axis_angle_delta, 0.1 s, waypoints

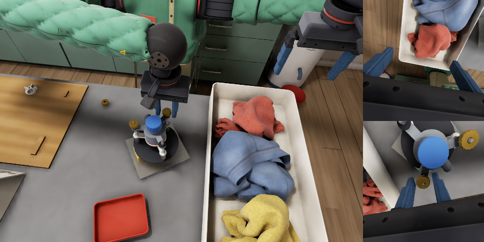R 636 106 982, 0 -1 -100, -4 -100 1, 33. L 593 415 1132, 0 0 -100, 0 -100 0, 110. Base. Camera 1002 172 1470, -57 -4 -82, -11 99 3

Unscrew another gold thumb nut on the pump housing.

right position: 0.0 0.0 0.0; rotation: 0.00 -0.01 -1.00 16.4
left position: 0.0 0.0 0.0; rotation: 0.65 -0.76 -0.06 0.1
base: 0.0 0.0 0.0
